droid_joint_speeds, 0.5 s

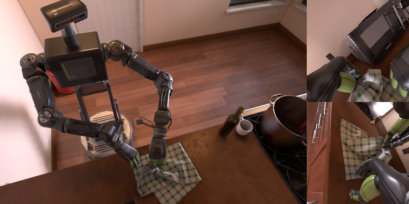R joints 74 -6 -76 58 52 -59 9, 584 151 959, 14 -12 -98, 61 79 -1, 46, tips 15 16 124, 21 78 125, 4 78 125, -12 78 122, -27 80 109. L joints 61 46 -50 81 67 -42 0, 672 247 1057, 39 -18 -90, -82 38 -43, 0, tips 15 -36 125, 22 -51 126, 3 -52 126, -12 -47 122, -27 -90 109. Torso joints 469. Camera 929 140 1946, -55 20 -81, 30 95 3

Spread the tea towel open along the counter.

[0.10, -0.40, -0.19, -0.69, 0.23, 0.27, -0.19, 0.51, 0.000, 0.000, 0.000, 0.000, 0.000, 0.000, 0.000, 0.000, 0.000, 0.000, 0.000, 0.000, 0.000, 0.000, 0.000, 0.00, 0.00, 0.00, 0.00, -0.01, 0.00, 0.00, 1.00, 0.000, 0.000, 0.000, 0.000, 0.000, 0.000, 0.000, 0.000, 0.000, 0.000, 0.000, 0.000, 0.000, 0.000, 0.000, 0.002]
